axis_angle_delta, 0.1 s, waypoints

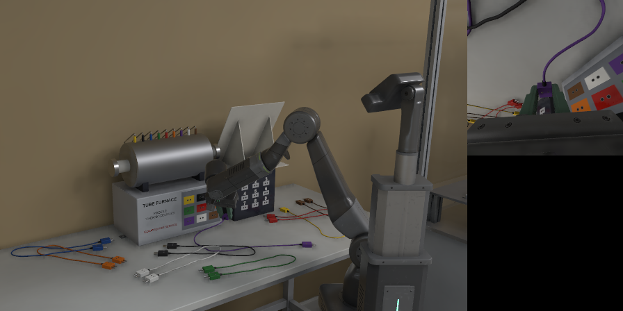R 394 445 82, 48 -16 -86, 32 95 0, 24. Base. Camera -1393 466 781, 97 -3 -25, -2 -100 1

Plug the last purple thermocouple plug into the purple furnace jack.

position: -1.1 1.7 -0.2; rotation: 0.03 0.04 1.00 10.1; gripper: 0.0
base: 0.0 0.0 0.0
